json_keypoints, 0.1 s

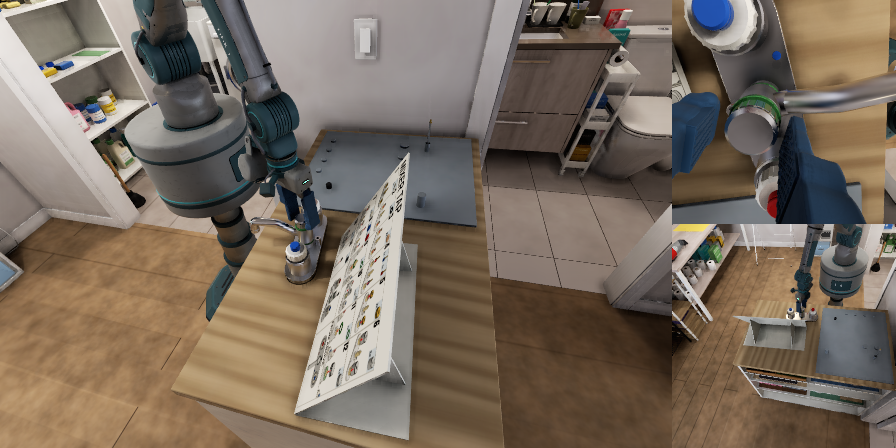R 421 -248 100, 0 1 -100, -90 44 1, 47. Base. Camera 694 -761 615, -23 68 -70, 97 24 -8
{"arm": {"points": [421.1, -249.2, 219.9, 451.2, -263.0, 99.7, 390.6, -233.4, 100.1]}, "base": [0.0, 0.0, 0.000]}

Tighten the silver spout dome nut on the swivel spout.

{"arm": {"points": [420.3, -252.6, 219.5, 452.2, -261.0, 99.3, 387.5, -241.8, 99.7]}, "base": [0.0, 0.1, 0.000]}
